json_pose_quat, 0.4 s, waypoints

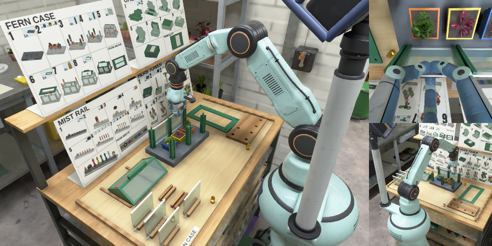R 579 -78 127, 5 -3 -100, 57 82 0, 1, tips 0 -8 145, 6 2 146, -10 5 147. Base. Camera -25 793 810, 44 -69 -57, -84 -54 0
{"arm": {"position": [0.579, -0.078, 0.127], "rotation": [0.027, 0.299, 0.954, -0.009], "gripper": 0.001, "thumb": [0.000, -0.008, 0.145], "index": [0.006, 0.002, 0.146], "middle": [-0.010, 0.005, 0.147]}, "base": [0.000, 0.000, 0.000]}

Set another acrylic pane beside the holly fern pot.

{"arm": {"position": [0.578, -0.078, 0.126], "gripper": 0.014, "thumb": [0.000, -0.016, 0.146], "index": [0.013, 0.007, 0.146], "middle": [-0.016, 0.009, 0.147]}}
